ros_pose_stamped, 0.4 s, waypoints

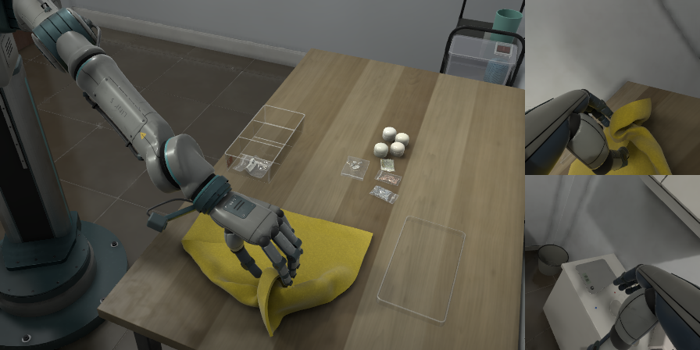R 499 1 353, 0 0 -100, 98 -17 0, 93, tips 15 -10 122, 21 103 119, 4 105 123, -13 105 119, -28 101 98. L 755 592 50, 27 33 -90, -64 -64 -42, 45, tips 15 -18 122, 21 -79 123, 4 -76 123, -13 -75 120, -28 -77 107. Camera 1244 466 658, -75 17 -63, 21 98 1
right_pose: {position: {x: 0.4993, y: 0.0006, z: 0.3534}, orientation: {x: -0.766, y: -0.642, z: 0.000, w: 0.000}}
right_gripper: {position: 0.0931}
right_thumb: {thumb_x: 0.0148, thumb_y: -0.0097, thumb_z: 0.1220}
right_index: {index_x: 0.0213, index_y: 0.1034, index_z: 0.1191}
right_middle: {middle_x: 0.0039, middle_y: 0.1051, middle_z: 0.1229}
right_ring: {ring_x: -0.0126, ring_y: 0.1054, ring_z: 0.1195}
right_little: {little_x: -0.0284, little_y: 0.1015, little_z: 0.0984}
left_pose: {position: {x: 0.7548, y: 0.5925, z: 0.0502}, orientation: {x: -0.902, y: 0.372, z: -0.064, w: 0.209}}
left_gripper: {position: 0.0454}
left_thumb: {thumb_x: 0.0152, thumb_y: -0.0175, thumb_z: 0.1217}
left_index: {index_x: 0.0208, index_y: -0.0793, index_z: 0.1228}
left_middle: {middle_x: 0.0040, middle_y: -0.0765, middle_z: 0.1228}
left_ring: {ring_x: -0.0125, ring_y: -0.0750, ring_z: 0.1195}
left_little: {little_x: -0.0280, little_y: -0.0767, little_z: 0.1074}

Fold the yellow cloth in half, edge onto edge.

right_pose: {position: {x: 0.4988, y: 0.0002, z: 0.3536}, orientation: {x: -0.766, y: -0.642, z: 0.000, w: 0.000}}
left_pose: {position: {x: 0.7403, y: 0.5847, z: 0.1028}, orientation: {x: -0.903, y: 0.372, z: -0.061, w: 0.203}}
left_gripper: {position: 0.0501}
left_thumb: {thumb_x: 0.0150, thumb_y: -0.0149, thumb_z: 0.1220}
left_index: {index_x: 0.0213, index_y: -0.0803, index_z: 0.1228}
left_middle: {middle_x: 0.0040, middle_y: -0.0797, middle_z: 0.1228}
left_ring: {ring_x: -0.0125, ring_y: -0.0802, ring_z: 0.1196}
left_little: {little_x: -0.0280, little_y: -0.0824, little_z: 0.1064}
